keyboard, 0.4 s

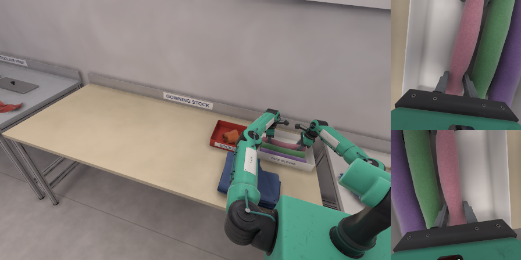R 719 868 967, -17 97 16, 30 -10 95, 36. L 552 868 1027, 23 97 2, -29 9 -95, 35. Base. Camera 901, 4 62 78, 100 -7 0

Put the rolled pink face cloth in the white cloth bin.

R> d1 r4 w5 i2 z10 L> d1 r4 w5 i2 l1 z11
